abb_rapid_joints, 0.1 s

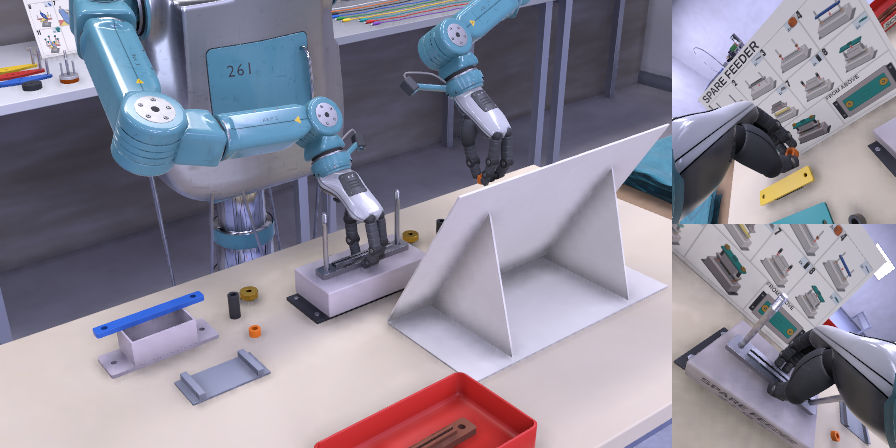R joints 71 15 -99 107 27 -88 99, 422 1 65, 0 0 -100, 100 0 0, 24, tips 14 27 124, 23 65 125, 6 65 126. L joints 93 55 -105 126 41 -74 90, 459 221 157, 1 0 -100, -99 -14 -1, 9, tips 14 -31 124, 24 -55 126, 6 -54 125. Torso joints 381. Base. Camera 1405 -694 713, -75 49 -44, 56 83 -3
T_ROB_R: MoveAbsJ [70.9,14.8,-99.4,107.0,26.8,-87.8,99.1], vmax, fine, tool0;
T_ROB_R: g_MoveTo 23.5;
T_ROB_R: Set_thumb [14.5,26.5,124.4];
T_ROB_R: Set_index [23.3,65.1,125.5];
T_ROB_R: Set_middle [5.9,65.0,125.6];
T_ROB_L: MoveAbsJ [92.6,54.6,-104.8,125.9,41.1,-74.5,90.3], vmax, fine, tool0;
T_ROB_L: g_MoveTo 8.8;
T_ROB_L: Set_thumb [14.2,-30.9,124.3];
T_ROB_L: Set_index [23.9,-55.1,126.3];
T_ROB_L: Set_middle [5.6,-54.3,125.5];
Set_torso [380.7];
Set_base [0.0,0.0,0.0];

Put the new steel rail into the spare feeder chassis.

T_ROB_R: MoveAbsJ [71.5,15.1,-98.7,108.2,27.5,-88.8,98.9], vmax, fine, tool0;
T_ROB_R: g_MoveTo 28.8;
T_ROB_R: Set_thumb [14.5,23.0,124.4];
T_ROB_R: Set_index [23.4,69.6,125.5];
T_ROB_R: Set_middle [5.9,69.5,125.6];
T_ROB_L: g_MoveTo 0.0;
T_ROB_L: Set_thumb [17.1,-47.7,119.2];
T_ROB_L: Set_index [21.2,-43.7,122.0];
T_ROB_L: Set_middle [5.5,-48.5,122.7];
